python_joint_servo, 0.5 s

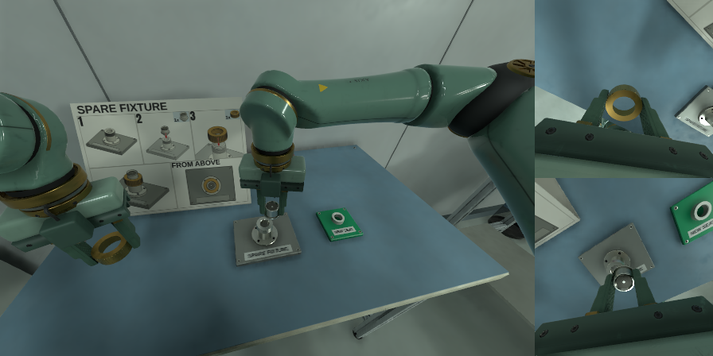R joints 123 28 -97 111 -106 105 -113, 449 -83 111, 0 -1 -100, -32 -95 1, 29. L joints 147 47 -121 126 142 -92 113, 413 202 119, 0 0 -100, 31 -95 0, 49. Torso joints 219. Base. Camera 204 -18 402, 75 -17 -64, -22 -98 0
right.servo_j([2.148, 0.485, -1.688, 1.936, -1.857, 1.838, -1.976])
right.gripper.move(0.029)
left.servo_j([2.563, 0.822, -2.115, 2.199, 2.480, -1.598, 1.975])
left.gripper.move(0.049)
torso.move(0.219)
base.move(0.000, 0.000, 0.000)

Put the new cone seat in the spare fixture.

right.servo_j([2.111, 0.434, -1.690, 1.918, -1.876, 1.802, -1.938])
right.gripper.move(0.000)
left.servo_j([2.563, 0.822, -2.115, 2.199, 2.481, -1.598, 1.974])
left.gripper.move(0.039)
